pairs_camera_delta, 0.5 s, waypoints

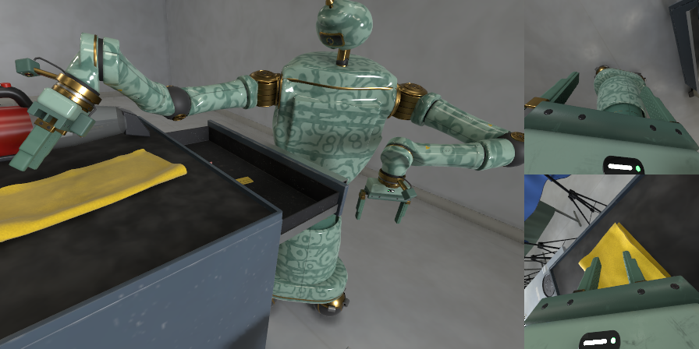R -385 -22 452, -50 86 -14, -39 -8 92, 40. L 354 129 840, -7 89 45, -100 -10 2, 110. Camera 1241, 8 -89 -45

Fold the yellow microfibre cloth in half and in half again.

R: position x=+52 y=-17 z=+22 rotation rx=-5.3 ry=+41.4 rz=-7.6
